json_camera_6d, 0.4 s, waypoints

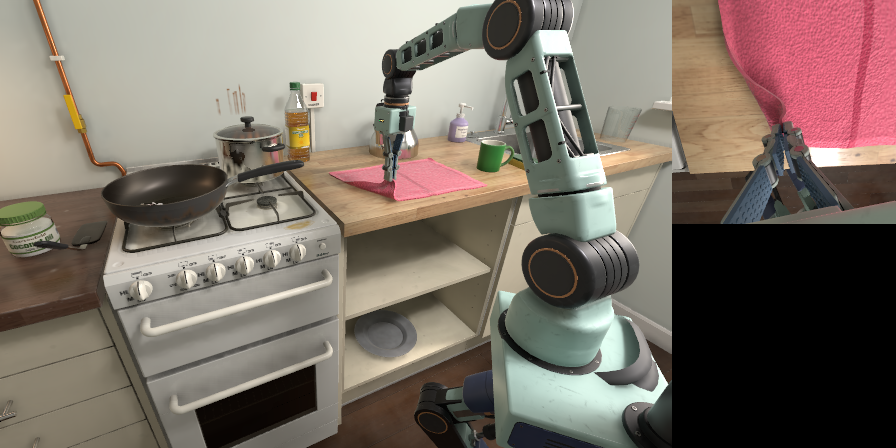R 154 -143 943, 0 88 48, 80 -28 52, 3. Camera 1287, 0 -88 -47
{"arm": {"position": [0.154, -0.143, 0.943], "rotation": [-0.596, -0.384, 0.705, 0.803, -0.283, 0.524], "gripper": 0.003}}

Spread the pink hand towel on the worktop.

{"arm": {"position": [0.104, -0.097, 0.901], "rotation": [-0.665, -0.352, 0.658, 0.747, -0.314, 0.586], "gripper": 0.002}}
